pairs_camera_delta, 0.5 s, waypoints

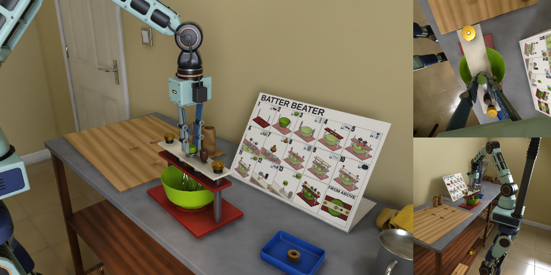R -41 16 888, 0 92 39, 79 -24 56, 24. Base. Camera 559, 0 -92 -39

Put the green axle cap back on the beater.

position x=+0 y=+6 z=+3 rotation rx=+0.2 ry=+0.0 rz=+0.0 grip=-23 | base forward=+0 left=+0 turn_left=+0.0
